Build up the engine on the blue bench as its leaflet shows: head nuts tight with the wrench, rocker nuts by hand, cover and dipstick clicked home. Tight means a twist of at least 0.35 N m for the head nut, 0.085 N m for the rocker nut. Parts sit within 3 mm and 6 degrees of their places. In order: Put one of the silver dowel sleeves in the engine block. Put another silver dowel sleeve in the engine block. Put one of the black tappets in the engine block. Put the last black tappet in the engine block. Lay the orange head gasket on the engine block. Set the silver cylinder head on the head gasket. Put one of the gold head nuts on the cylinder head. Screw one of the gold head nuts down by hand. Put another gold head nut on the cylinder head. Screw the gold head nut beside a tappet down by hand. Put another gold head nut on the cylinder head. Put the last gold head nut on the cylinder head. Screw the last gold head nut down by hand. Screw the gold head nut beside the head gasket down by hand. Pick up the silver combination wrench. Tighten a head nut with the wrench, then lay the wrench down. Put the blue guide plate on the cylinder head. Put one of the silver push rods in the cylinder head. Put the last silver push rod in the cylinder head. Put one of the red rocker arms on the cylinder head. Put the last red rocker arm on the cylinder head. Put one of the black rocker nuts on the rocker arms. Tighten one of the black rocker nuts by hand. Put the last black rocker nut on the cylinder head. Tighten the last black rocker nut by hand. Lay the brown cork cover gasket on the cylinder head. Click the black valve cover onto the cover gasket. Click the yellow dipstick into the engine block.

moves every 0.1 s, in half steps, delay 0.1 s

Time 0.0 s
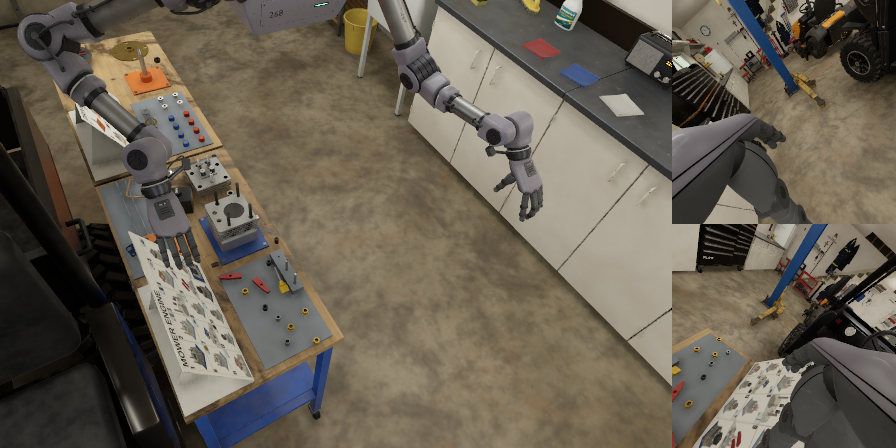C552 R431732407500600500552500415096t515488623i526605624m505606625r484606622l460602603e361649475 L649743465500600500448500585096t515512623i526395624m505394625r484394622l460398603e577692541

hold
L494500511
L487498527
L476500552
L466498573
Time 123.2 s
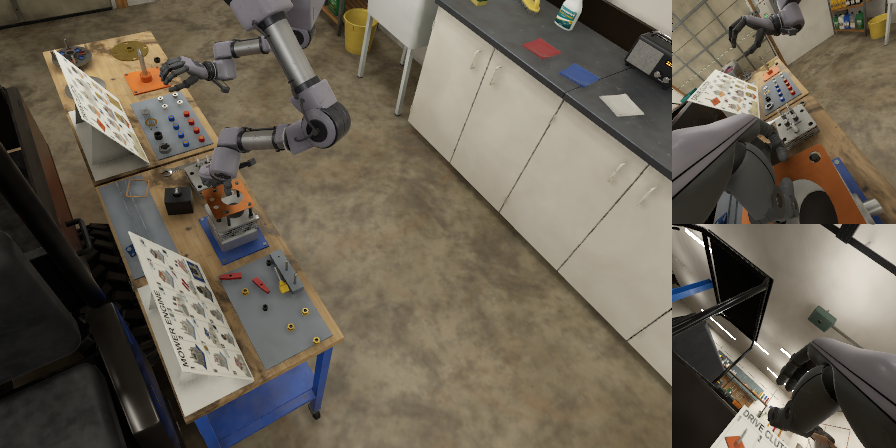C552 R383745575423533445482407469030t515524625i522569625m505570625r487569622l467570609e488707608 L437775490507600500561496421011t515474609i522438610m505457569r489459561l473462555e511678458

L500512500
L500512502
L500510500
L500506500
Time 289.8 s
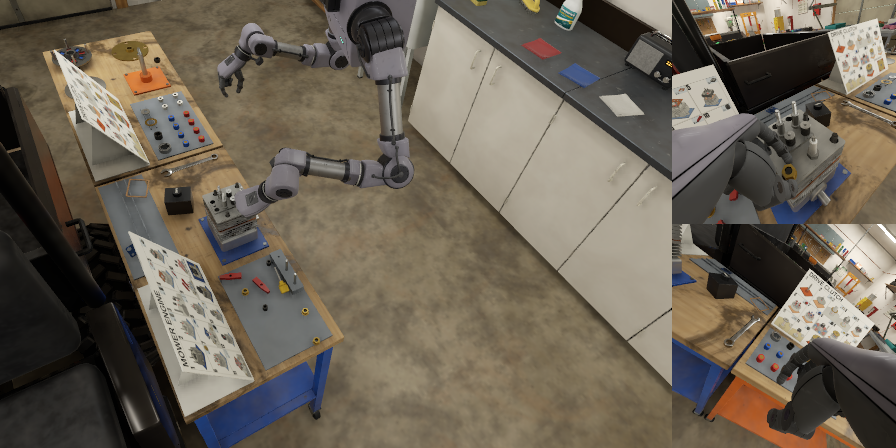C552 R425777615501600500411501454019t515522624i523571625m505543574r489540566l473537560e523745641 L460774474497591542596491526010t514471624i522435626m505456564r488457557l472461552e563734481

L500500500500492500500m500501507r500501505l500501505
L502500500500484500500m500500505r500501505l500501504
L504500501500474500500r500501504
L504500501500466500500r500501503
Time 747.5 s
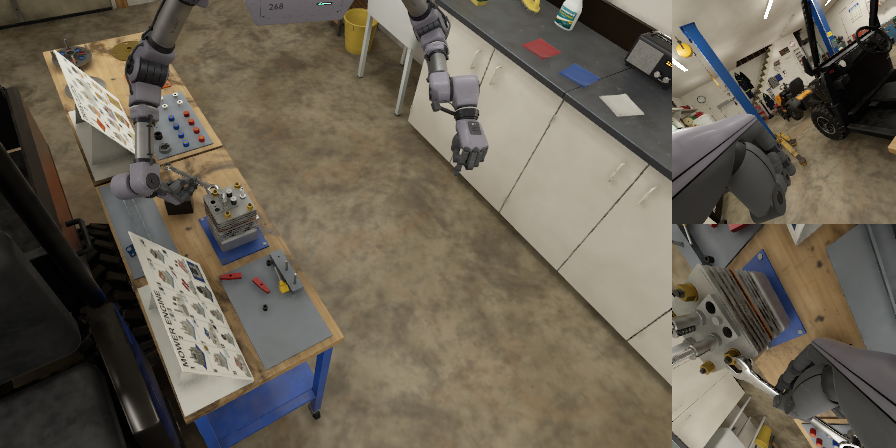C552 R413777497559506580505599489000t515541624i521552625m505551625r488542557l472540551e390695523 L604721471496594465481534592000t521456580i520453625m505456574r489460566l473463560e590684591

R502500500500500502500
R502500498501500504500
R503500497501502504500
R505498495501502506500
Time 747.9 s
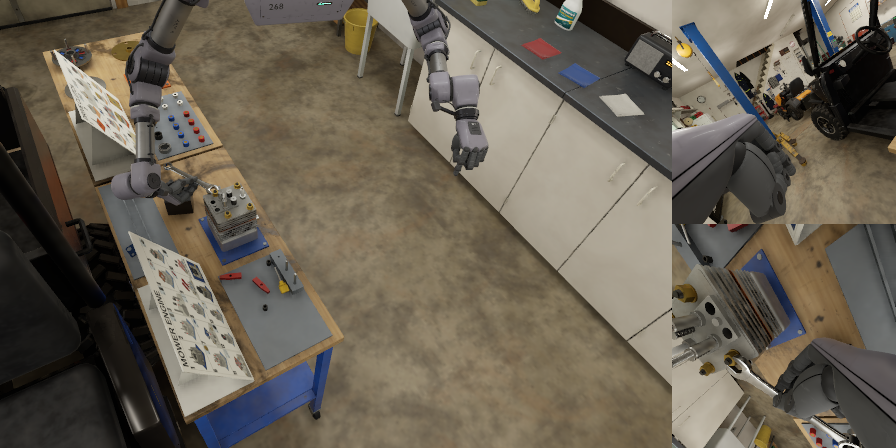C552 R413777497559506580503599490000t515541624i521552625m505551625r488542557l472540551e390695523 L604721471496594465481534592000t521456580i520453625m505456574r489460566l473463560e590684591

R505500497
R505500495
R507500494
R507498492
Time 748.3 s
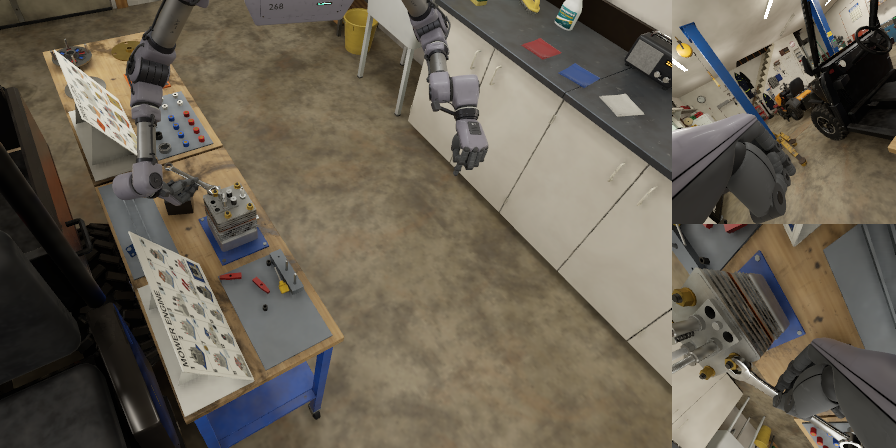C552 R414777496560507580501599490000t516541624i521552625m505551625r488542557l472540551e390695523 L604721471496594465481534592000t521456580i520453625m505456574r489460566l473463560e590684591

R505500495
R503500497
hold
hold
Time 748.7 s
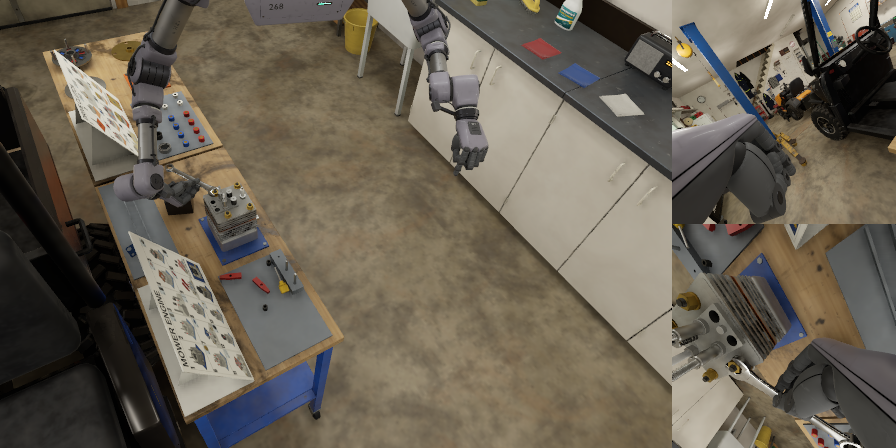C552 R415777495560507580501599490000t516541624i521552625m505551625r488542557l472540551e391696522 L604721471496594465481534592000t521456580i520453625m505456574r489460566l473463560e590684591

hold
R502498502500504500500t502509497i500495498m500494498
R503498505500510500500t502510496
R504500511500516500500i499494498m500493497
R505502513500522500500r500501499
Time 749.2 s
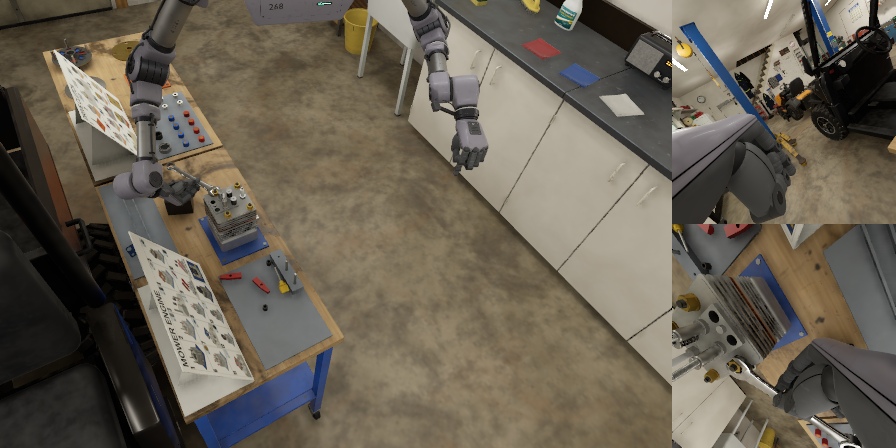C552 R415777496563508577501599490000t516542624i521552625m505551626r488542557l472540551e390695524 L604721471496594465481534592000t521456580i520453625m505456574r489460566l473463560e590684591

R507500515500524500500l500500499
R507498513500524500500
R507500515500524500500
R509500514500524500500
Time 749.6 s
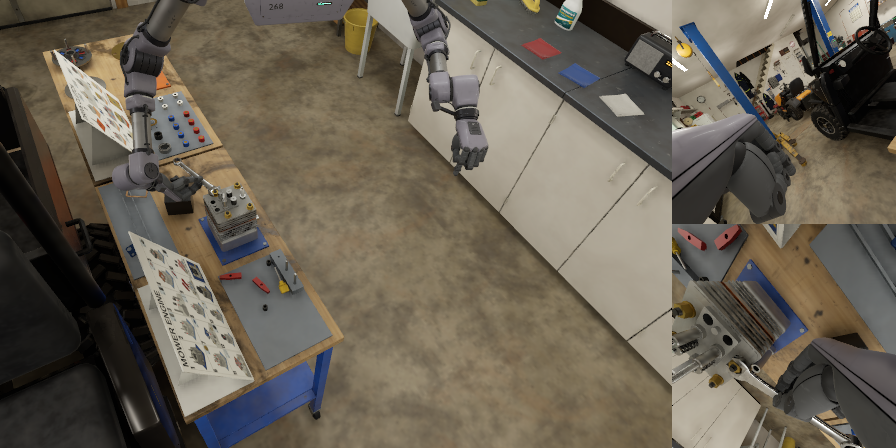C552 R417777498575508566499599490000t516541624i521551625m505550625r488543556l472540551e385692529 L604721471496594465481534592000t521456580i520453625m505456574r489460566l473463560e590684591

R509500514500522500500
R509500514500522500500
R511500514500524500500
R513500514502524500500
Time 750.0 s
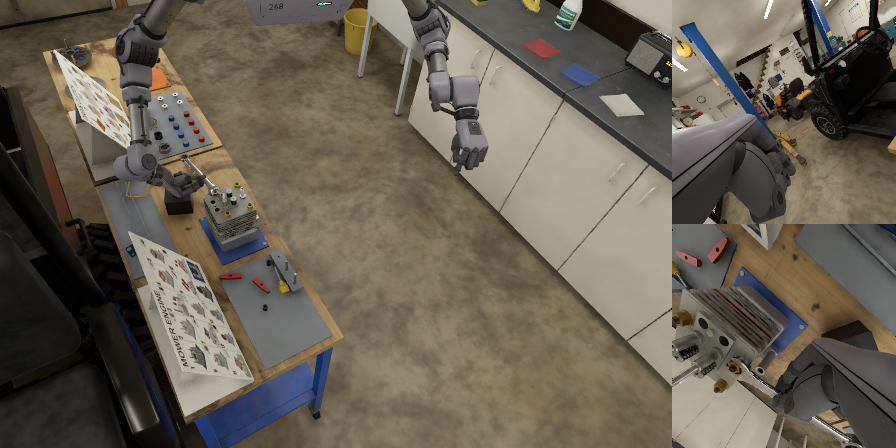C552 R419777500585508553497599490000t516541624i521551625m505550625r488543556l472540551e381688534 L604721471496594465481534592000t521456580i520453625m505456574r489460566l473463560e590684591

R513500514502522500500
R513500514500522500500
R515498513500524500500
R515500513500524500500
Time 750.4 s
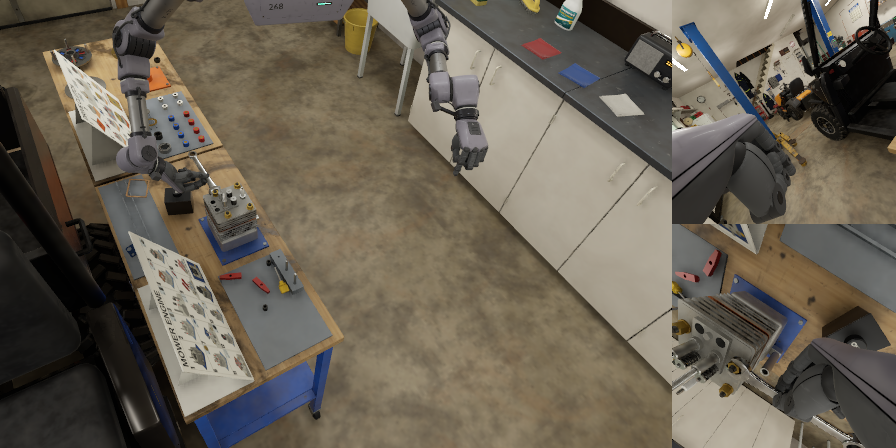C552 R421777502592508538496599491000t516541624i521551625m505550625r488543556l472540551e379685539 L604721471496594465481534592000t521456580i520453625m505456574r489460566l473463560e590684591

R515500511500518500500
R512500510500514500500
R509500506
hold
